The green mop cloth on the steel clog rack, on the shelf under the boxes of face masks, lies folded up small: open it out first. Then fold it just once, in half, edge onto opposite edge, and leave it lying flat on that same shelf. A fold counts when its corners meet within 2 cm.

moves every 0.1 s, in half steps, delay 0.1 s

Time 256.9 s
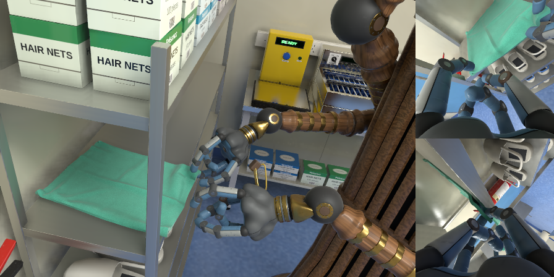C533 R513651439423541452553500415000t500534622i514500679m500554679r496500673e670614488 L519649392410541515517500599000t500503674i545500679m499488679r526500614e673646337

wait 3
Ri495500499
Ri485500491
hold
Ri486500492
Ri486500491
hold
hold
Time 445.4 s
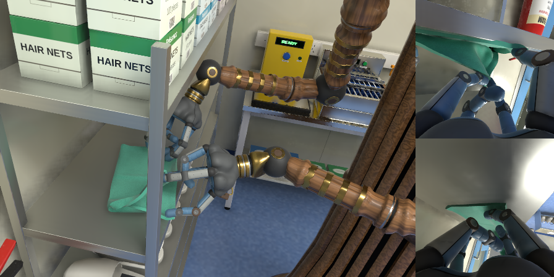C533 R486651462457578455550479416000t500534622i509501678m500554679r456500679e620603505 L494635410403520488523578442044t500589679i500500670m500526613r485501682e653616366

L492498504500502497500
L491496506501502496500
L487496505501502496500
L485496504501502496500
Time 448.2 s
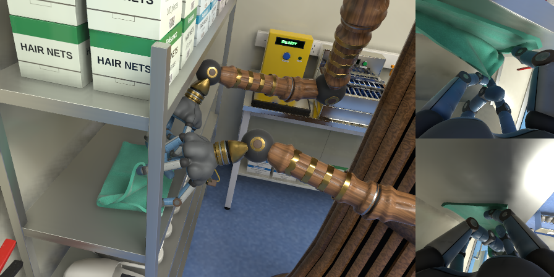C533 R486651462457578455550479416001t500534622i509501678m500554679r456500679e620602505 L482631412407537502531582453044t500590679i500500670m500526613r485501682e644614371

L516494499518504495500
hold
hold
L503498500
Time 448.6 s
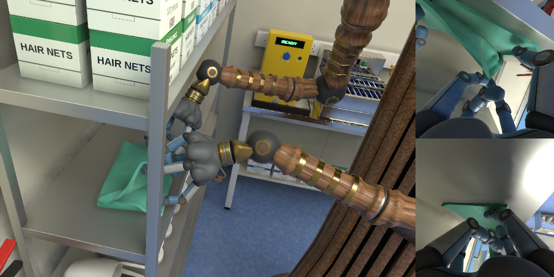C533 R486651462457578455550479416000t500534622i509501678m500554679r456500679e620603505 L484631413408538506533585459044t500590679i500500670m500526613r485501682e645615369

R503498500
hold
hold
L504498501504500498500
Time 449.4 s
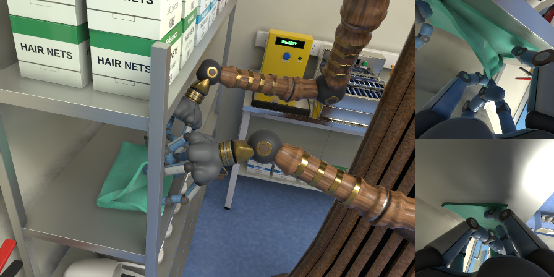C533 R486651462457578455550479416000t500534622i510501678m500554679r456500679e620602505 L485631413409541510535587466044t500590679i500500670m500526613r485501682e646615368

L512496496528498488500
L509494494528498488500
L509496494528498488500
L509496494527496489500
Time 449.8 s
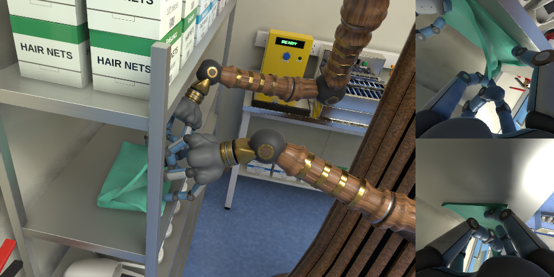C533 R486651462457578455550479416000t500534622i510501678m500554679r456500679e620602505 L488630412414547519545588488044t500590679i500500670m500526613r485501682e646615366

L507496493525496488500
L505498493522498489500
L503498495519500491500
L504498498513500495500
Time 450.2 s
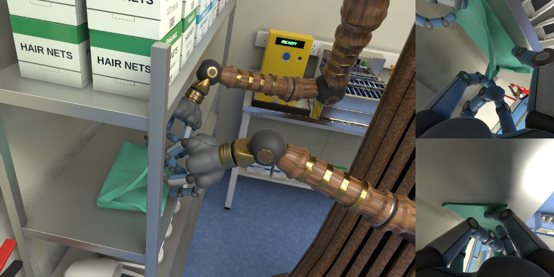C533 R486651462457578455550479416000t500534622i510501678m500554679r456500679e620602505 L489630411417549524552586503044t500590679i500500670m500526613r485500682e646615366

L501496498508500499500
L501498498503500500500
L503498500
hold
hold
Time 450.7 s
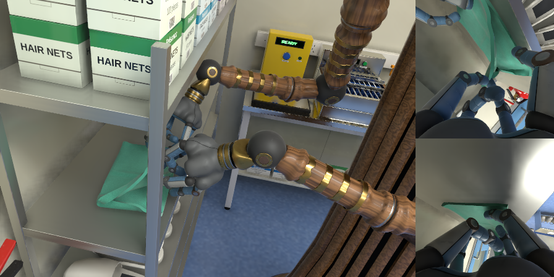C533 R486651462457578455550479416000t500534622i510501678m500554679r456500679e620602505 L489630411418550527553584508044t500590679i500500670m500526613r485500682e646615365

hold
hold
hold
hold
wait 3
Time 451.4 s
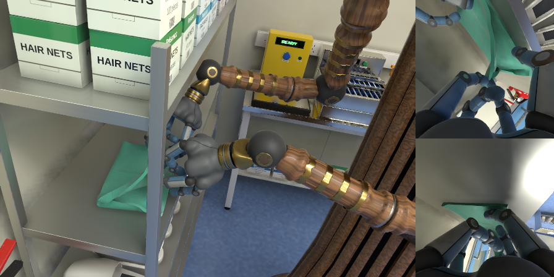C533 R486651462457578455550479416000t500534622i510501678m500554679r456500679e620602505 L489630411418550527553584508044t500590679i500500670m500526613r485500682e646615365

hold
hold
hold
hold
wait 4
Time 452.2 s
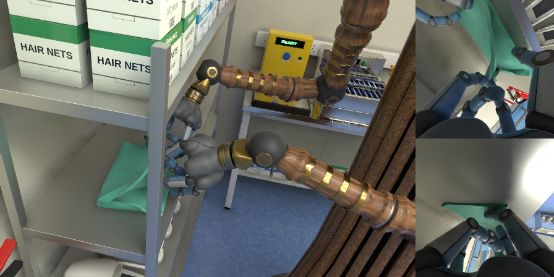C533 R486651462457578455550479416000t500534622i510501678m500554679r456500679e620602505 L489630411418550527553584508044t500590679i500500670m500526613r485500682e646615365

hold
hold
hold
hold
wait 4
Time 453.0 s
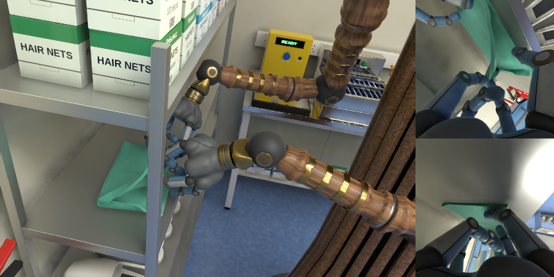C533 R486651462457578455550479416000t500534622i510501678m500554679r456500679e620602505 L489630411418550527553584508044t500590679i500500670m500526613r485500682e646615365

hold
hold
hold
hold
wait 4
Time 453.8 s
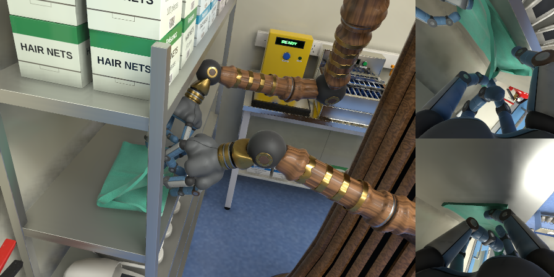C533 R486651462457578455550479416000t500534622i510501678m500554679r456500679e620602505 L489630411418550527553584508044t500590679i500500670m500526613r485500682e646615365

hold
hold
hold
hold
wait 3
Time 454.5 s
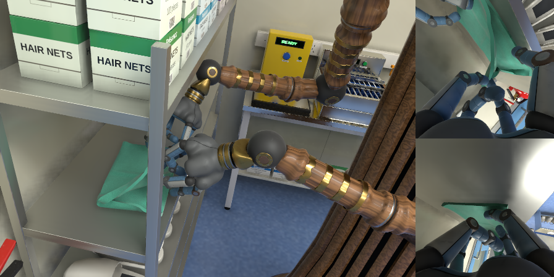C533 R486651462457578455550479416000t500534622i510501678m500554679r456500679e620602505 L489630411418550527553584508044t500590679i500500670m500526613r485500682e646615365

hold
hold
hold
hold
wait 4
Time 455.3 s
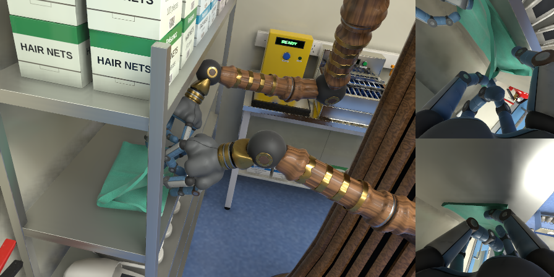C533 R486651462457578455550479416001t500534622i510501678m500554679r456500679e620602505 L489630411418550527553584508044t500590679i500500670m500526613r485500682e646615365

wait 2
L502496501496500502500
L499496504492500504500
L496494512486502510500
L494492515480504515500
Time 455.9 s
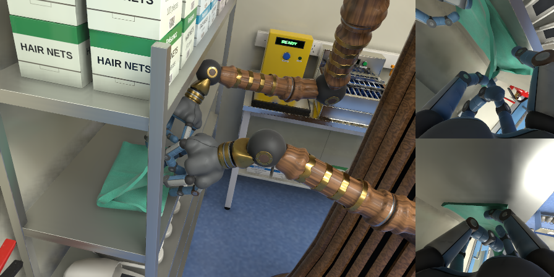C533 R486651462457578455550479416000t500534622i510501678m500554679r456500679e620602505 L488630412416549525551586504044t500590679i500500670m500526613r485500682e645615366

L489492516476502517500
L486492517476502517500
L483492517476504517500
L481496513473502518500
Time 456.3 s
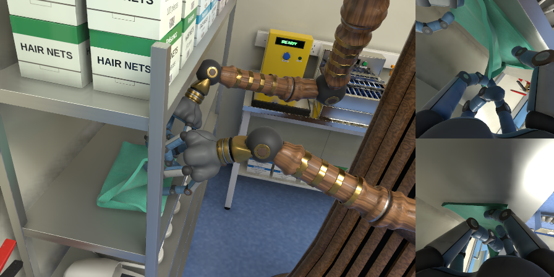C533 R486651462457578455550479416000t500534622i510501678m500554679r456500679e620602505 L484628415411542519540591486044t500590679i500500670m500526613r485501682e644615368

L479494512473500518500
L476494513474498516500
L472496512474496516500
L471496514476496517500
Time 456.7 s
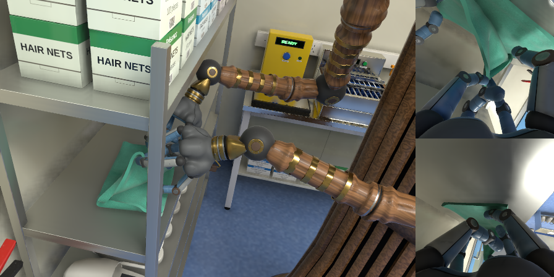C533 R486651462457578455550479416001t500534622i510501678m500554679r456500679e620602505 L478627418406534511528590467044t500590679i500500670m500526613r485501682e640613373

L475496512478496514500
L478496507483496510500
L485496504490498508500
L493498503494500505500e493494517
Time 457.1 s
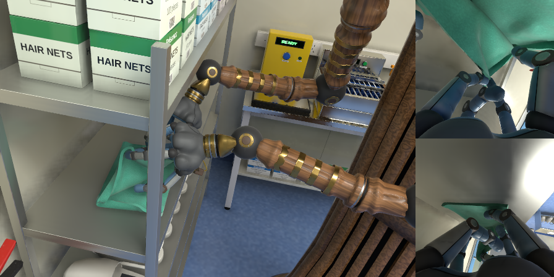C533 R486651462457578455550479416000t500534622i510501678m500554679r456500679e620602505 L472627420403525504521586454044t500590679i500500670m500526613r485501682e636611377

hold
hold
hold
hold
